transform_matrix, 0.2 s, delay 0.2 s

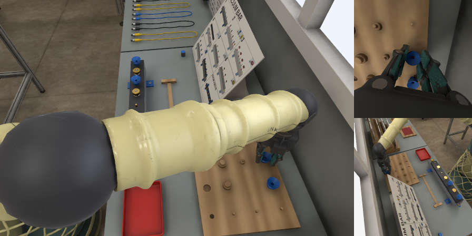R 881 -552 35, 1 0 -100, 68 -74 0, 30. Camera 485 -692 668, 31 52 -80, 84 -54 -3
matrix: 0.736 0.677 0.005 0.881 0.677 -0.736 0.001 -0.552 0.004 0.003 -1.000 0.035; gripper: 0.030

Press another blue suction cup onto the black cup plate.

matrix: 0.730 0.684 0.005 0.873 0.684 -0.730 0.003 -0.540 0.005 0.001 -1.000 0.063; gripper: 0.021
